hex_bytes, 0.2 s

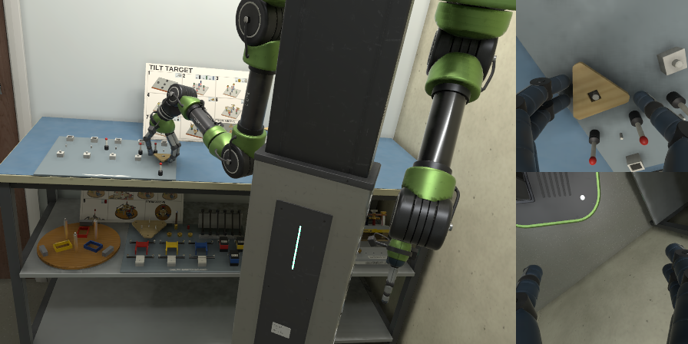R 467 750 1002, 7 98 19, 35 -21 91, 126, tips 0 -75 146, 12 74 147, -12 74 147. L -263 630 1415, 0 100 0, -93 0 36, 67, tips 0 43 145, 12 -42 147, -12 -42 147. Base. Camera 1509, 5 42 91, 99 -12 0

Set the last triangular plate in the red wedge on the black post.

8008008008008008000008008008008008008008008008008008008008008008008938007BD800800844800800844800800800800
